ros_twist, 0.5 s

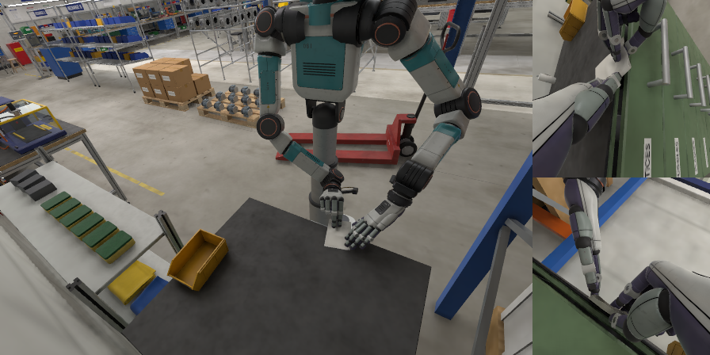R 333 188 995, 80 33 -50, 46 19 87, 0, tips 14 40 123, 23 51 120, 5 52 124, -8 28 65, -17 31 57. L 322 318 982, 14 26 -95, -66 75 11, 26, tips 55 -104 74, 27 -140 92, 4 -150 97, -18 -142 93, -39 -121 80. Camera 873 361 1643, -61 -49 -62, -55 83 -12

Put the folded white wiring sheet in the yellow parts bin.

right_twist: {linear: {x: 0.000, y: 0.000, z: 0.000}, angular: {x: 0.00, y: 0.00, z: 0.00}}
right_gripper: {position: 0.000}
right_thumb: {thumb_x: 0.000, thumb_y: 0.000, thumb_z: 0.000}
right_index: {index_x: 0.000, index_y: 0.000, index_z: 0.000}
right_middle: {middle_x: 0.000, middle_y: 0.000, middle_z: 0.000}
right_ring: {ring_x: 0.000, ring_y: 0.000, ring_z: 0.000}
right_little: {little_x: 0.000, little_y: 0.000, little_z: 0.000}
left_twist: {linear: {x: -0.012, y: 0.025, z: 0.088}, angular: {x: -0.05, y: -0.04, z: -0.05}}
left_gripper: {position: 0.025}
left_thumb: {thumb_x: 0.000, thumb_y: 0.000, thumb_z: 0.000}
left_index: {index_x: -0.003, index_y: -0.006, index_z: -0.006}
left_middle: {middle_x: -0.001, middle_y: -0.005, middle_z: -0.004}
left_ring: {ring_x: 0.000, ring_y: 0.000, ring_z: 0.000}
left_little: {little_x: 0.000, little_y: 0.000, little_z: 0.000}
